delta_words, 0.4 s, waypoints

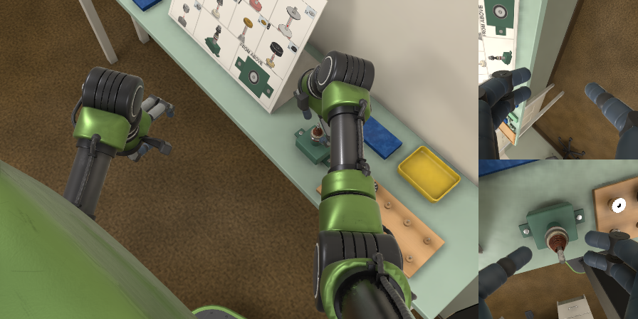R 115 897 514, 6 99 -11, 52 -13 -85, 53, tips 0 -36 135, 12 35 137, -12 34 136. L -214 821 482, 20 82 53, -48 56 -68, 60, tips 0 39 146, 12 -38 146, -12 -38 146. Base. Camera 1867, -5 89 44, 100 6 0

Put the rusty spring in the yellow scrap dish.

R down 15 tipaway 0 close 17t500510494i500490494m500492494 L right 0 open 1t500501500i500498500m500498500 B500500500
